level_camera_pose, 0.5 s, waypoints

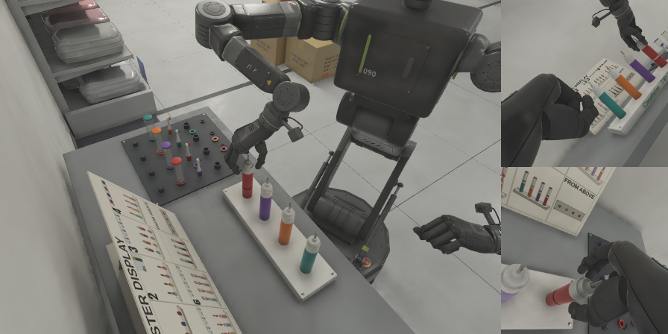R 3 604 588, 0 100 0, -98 0 -22, 42, tips 15 18 125, 24 76 125, 6 75 125, -10 40 66, -22 39 59. L 387 624 371, -79 61 -10, 62 77 -15, 0, tips 35 -65 102, 21 -42 64, 6 -40 64, -10 -38 59, -22 -37 55. Base. Camera 741, 1 72 70, 100 -2 0
R501651397500600500402500478042t500500500i500500500m500500500r500500500l500500500 L597656343421561490562577485000t500500500i500500500m500500500r500500500l500500500 B500500500

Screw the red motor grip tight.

R501651397500600500459500409043t500499500i500501500r500500499 Lt500500499
